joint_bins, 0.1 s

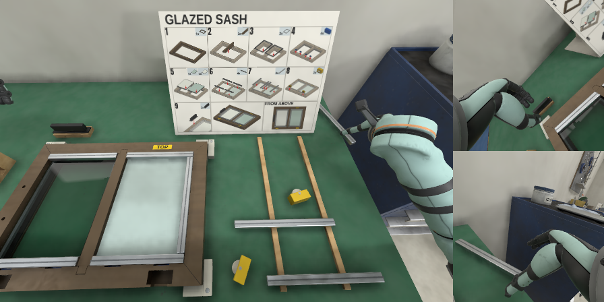R joints 22 50 -1 131 53 -124 146, 509 -377 57, 56 11 -82, 34 -93 11, 81, tips 12 -9 104, 17 84 106, 3 86 105. L joints 68 123 -46 121 119 -64 47, 443 403 204, 0 0 -100, -100 0 0, 24, tips 13 -21 105, 17 -58 105, 3 -58 105. Torso joints 176. Base. Camera 183 -2 430, 56 -2 -83, -3 -100 1

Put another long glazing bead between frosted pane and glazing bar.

126 136 129 126 130 144 111 193 128 130 128 128 128 128 128 125 128 128 128 128 128 128 128 128 76 128 128 128 128 128 128 128 128 128 128 128 128 128
